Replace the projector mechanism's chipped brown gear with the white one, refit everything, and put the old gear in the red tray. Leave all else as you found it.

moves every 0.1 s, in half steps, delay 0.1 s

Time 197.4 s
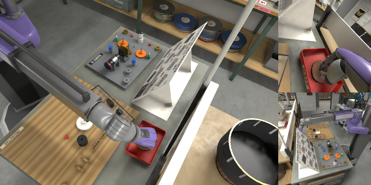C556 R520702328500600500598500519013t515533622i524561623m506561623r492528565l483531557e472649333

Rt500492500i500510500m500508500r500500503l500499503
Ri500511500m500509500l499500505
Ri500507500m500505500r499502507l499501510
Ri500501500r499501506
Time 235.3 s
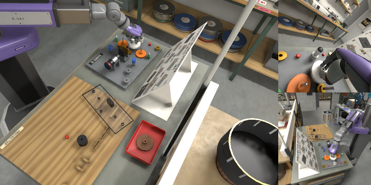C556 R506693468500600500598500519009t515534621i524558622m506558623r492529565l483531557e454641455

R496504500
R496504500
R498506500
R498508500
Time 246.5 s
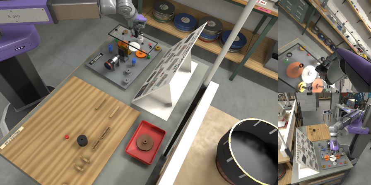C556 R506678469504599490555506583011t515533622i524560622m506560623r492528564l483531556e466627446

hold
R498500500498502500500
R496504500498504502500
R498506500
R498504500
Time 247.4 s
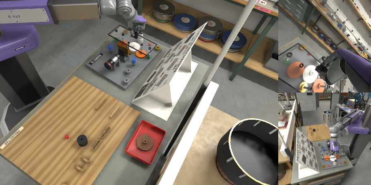C556 R506680469503599489556507582011t515533622i524560622m506560623r492528564l483531556e466628447

R498506500
R498506498
R496506498
R498506498
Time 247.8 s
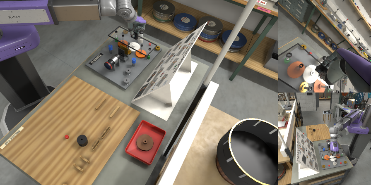C556 R506681470503599489556507582011t514533622i524560622m506560623r492528564l483531556e466630447

R496506498
R498504498
R498504498
R498504500
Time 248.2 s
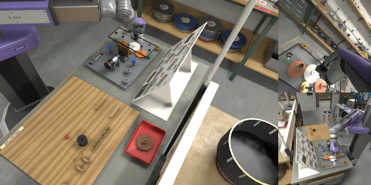C556 R505683469503599489556507582011t514533622i524560622m506560623r492528564l483531556e466631447

hold
hold
hold
R500506498
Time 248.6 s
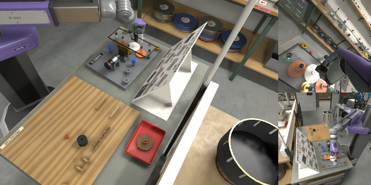C556 R505684469503599489556507582011t514533622i524560622m506560623r492528564l483531556e466632447

R502518500
R502526500
R500528500t501512496i499496499m500494497
R498528498t500504499i500499500m500498499
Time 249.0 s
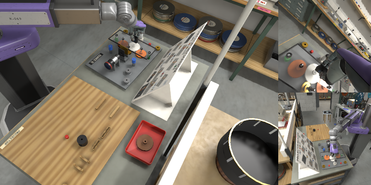C556 R506688469503599489556507582011t514533622i524560622m506560623r492528564l483531556e467635447

R496522496t500499500i500501500m500501500r500499500
R496510498r500500499
R498502498i500501500m500501500r500501500
Rt500499500i500501500m500501500r500501500
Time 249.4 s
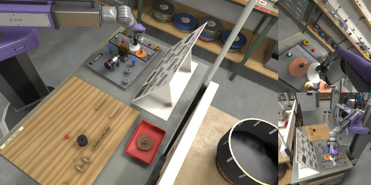C556 R506692469503599489556507582015t514532622i524561623m506561623r492528564l483531556e466639447

R498500498t500497500i500503501m500503500
Rt500493500i500507501m500507500r500500503l500499504
Rt500495500i500506500m500506500r499500503l500500504
Rt501498500r499501509l499500509
Rt501501500l500500505
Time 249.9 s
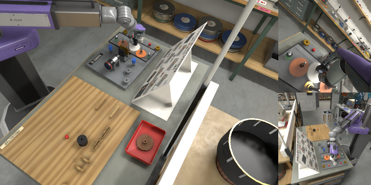C556 R506692469503599489556507582026t514526622i524567623m507567623r492529567l483531559e466639447

Rl500501508
Rr500501503l500501506
Rr500501503l500501502
Rl500501502
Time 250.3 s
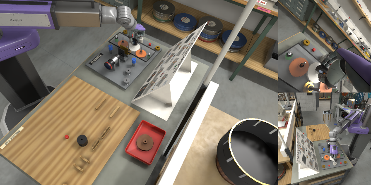C556 R506692469503599489556507582026t515527622i524568623m507568623r492530576l482531568e466639447

R502482500r500501501l500501502
R506456500
R526434498502498500500t500496500i500503500m500503500
R554426496506496502500t500493500i500507500m500507500l500500501
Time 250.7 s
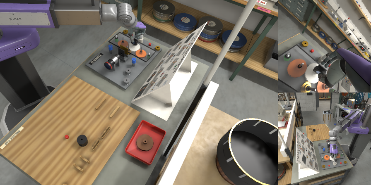C556 R507687469503599489556507582026t515527622i524568623m507568623r492531578l482532570e467636447

R584440493508494503500
R602466490510494503500
R608498490510496503500
R604530490510496501500
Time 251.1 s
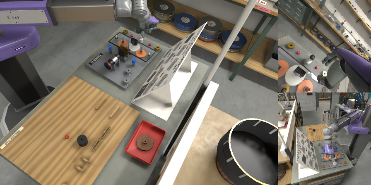C556 R523678468501600495553504585040t515520622i524575623m507575623r492531578l482532570e483627444

R580558494508496501500
R550582494
R522580498504498500500
R508564501
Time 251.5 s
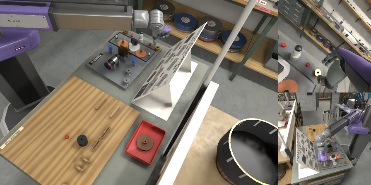C556 R538690467499600499551501586040t515520622i524575623m507575623r492531578l482532570e501636440

R500536502
R498514502
hold
R498498502
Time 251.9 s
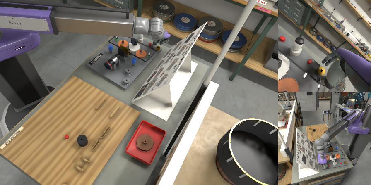C556 R539697467500600500550500586040t515520622i524575623m507575623r492531578l482532570e502645440

hold
hold
hold
R504508498
R508520497t500503500i500499500m500498500
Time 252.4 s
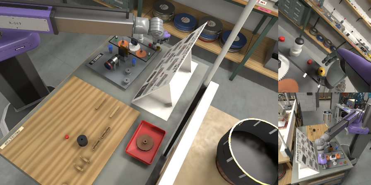C556 R539697468500600500550500586040t515520622i524575623m507575623r492531578l482532570e502645440

R508526497t500506500i500496500m500495500
R502520498m500495500
R498510498t500505500i500496500m500495500
Rt500499500i500496500m500495500
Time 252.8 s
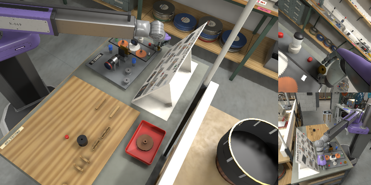C556 R540701467500600500550500586031t515525622i524572623m507571623r492531578l482532570e504649440

Ri500496500
Rt500499500i500499500m500499500
Rt501509498i500498499m500496498r500499498l501500499
R498494498t502517495i499494499m499492497r500499496l501499496
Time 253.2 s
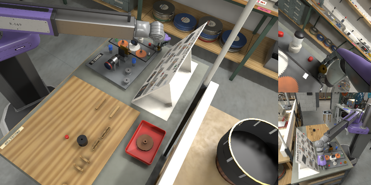C556 R540702467500600500550500586026t515527622i524568623m507567623r492531578l482532570e504649440

R498484500t502522492i499491498m499489496l502499496
R498470500t501516494i499493498m499490496r500499496l502499496
R498460502t500512496i499494499m500491497r500499496l502500496
R500458502r500499496l501499496
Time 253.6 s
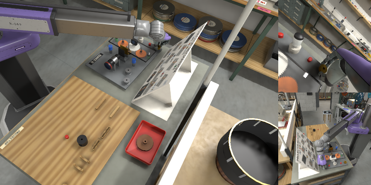C556 R540700467500600500550500586021t516531621i524567622m506567623r492530574l483531566e504647440

R500474502r500499496l501499496
R500488500r500499496l500499496
Rr500499496
R498496500r500499496
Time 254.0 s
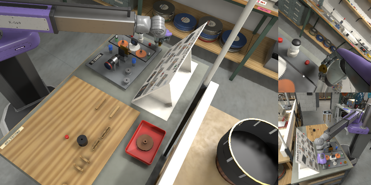C556 R540694468500600500550500586022t515530621i523567623m506567623r492529570l484530561e504643440

Rr500499496l501501498
hold
R498494498t500511497m500492497r500500497l500501499
R496478494500496500500
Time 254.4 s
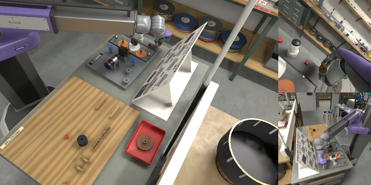C556 R540694468500600500550500586022t515530621i523567623m506567623r492528566l484531557e504643440

R491460485500492500500i500495499
R473456458500484500500r499501498
R455464431500480500500i500496499m500493498
R443476418500478500500
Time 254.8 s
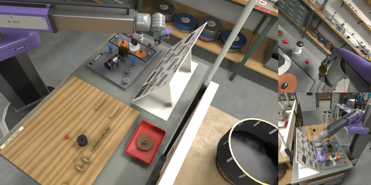C556 R537688462500600500544500590022t515530622i524566623m506567623r492528564l483531557e503638437

R442490424500478500500t500513496i499495499m499492498
R456506445500482502500t500515495i499494499m499490497
R471516466500486502500
R487514487
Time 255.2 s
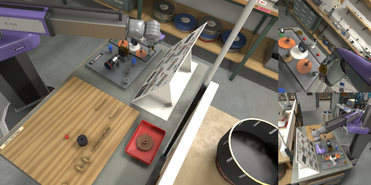C556 R527687450500600500532500595022t515530621i524566623m506567623r492529564l483531557e497636424

R494508496t500508498i499498500m500494498r500500498l501500500
hold
R498500498t500507498
Rt500506498i500498499m500496498l501500501
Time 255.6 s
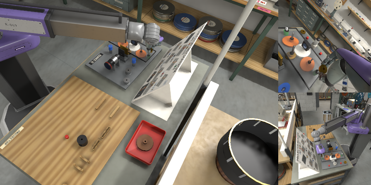C556 R527689449500600500530500595023t514529622i523567623m506567623r492529564l483531556e496638422

R496498498t500504499i500499500m500497499r500501500l501500502
Rr500501501l501500504
Rt501507498i500498499m500495498
Rr499500499l500500502
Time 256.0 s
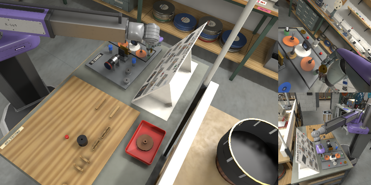C556 R526689449500600500530500595023t514529622i523567623m506567623r492529566l483531558e496638422

Ri500497499m500494498
Rt500510497i499496499m500493498
R498498500t501515495i499493499m500490497l501500500
R496500500t501516495r500500497
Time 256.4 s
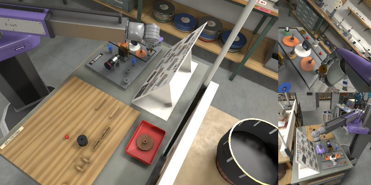C556 R526689449500600500530500595022t515529622i523566622m506567623r492529566l483531558e496638422

R496502500l501500499
R496502500t501515495
R498504500t501513496i499495499m500492497
R498504498t500511497i499496499m500492498
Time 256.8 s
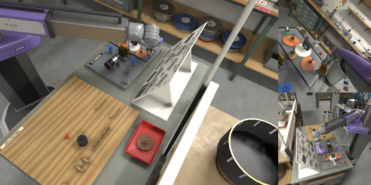C556 R526690449500600500530500595022t515530622i524566623m506567623r492529564l483531557e496639422

R496506498t500510497i499497499m500493498
R496506498t500509497
R496506498t501508498i500497500m499494498
hold
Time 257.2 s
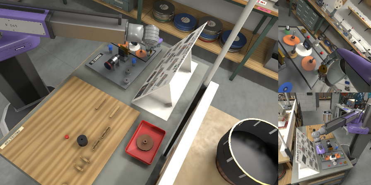C556 R526692449500600500530500595022t514529622i523566622m507567623r492529564l483531556e496640422

Rt501509498m500493498
Rt500507498m500494498
Rt500505498i499498499m500495498r500501499l501500502
Rt500504499m500496499r500501501l501500503
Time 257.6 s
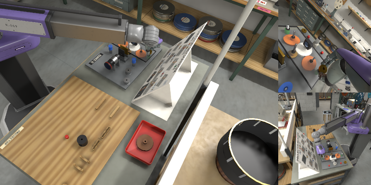C556 R526692449500600500530500595022t515530622i524567623m506567623r492529564l483531556e496641422

R498504498i499499500r500501502l501500505
R498508498t500507499i500497500m500493498r499500502
R498508498t501511497i499494499m500491497r499500500l500500502
Rt501510497m500492497r499500497l500500499
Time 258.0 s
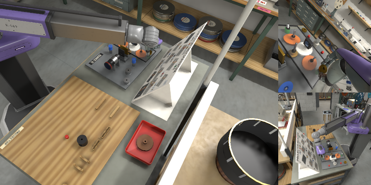C556 R526693449500600500530500595023t515530622i524567623m506568624r492530568l483531560e496641422

Rt501506498i500496499m500493498r500500496
Rt500504499i500498500m500495499
Rt500503499r500500499l501500502
R498498500500514500500t500502500i500499500m500496499r500500502l501500504
R498498502500540500500t500501500r500500504l501501505
R498498502498572500500i500499500r500500504l500501505
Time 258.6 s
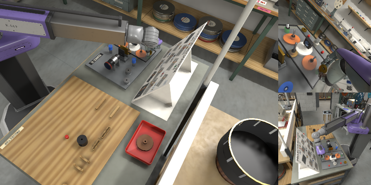C556 R526693449500600500532500595023t515530622i524567623m507568624r492529567l483530559e495642422

R498498500498598500500r499501503l500501505
R498498500498614498500t501501500i499500500r499501503l500501504
R498496500500620498500m499497499l500501504
R498496502500622498500r500500502
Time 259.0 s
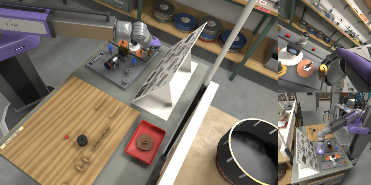C556 R526693449498600500579501561024t515529622i524568623m507568624r491530573l482531565e482642429

R498498502498622498500
R498498502498622496500m500497499l501500502
R498496500498622496500
R498496500498622498500
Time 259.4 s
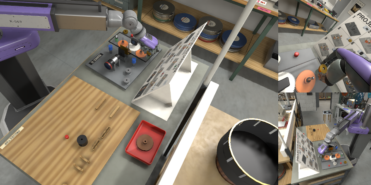C556 R526694449499600501599502484025t515529622i523568623m506568624r492530575l482532567e473642447

R500496500496622500500r500501500
R498496500496624500500
R498496500496622500500
R498496500498612500500t500501500i500499500m500499500
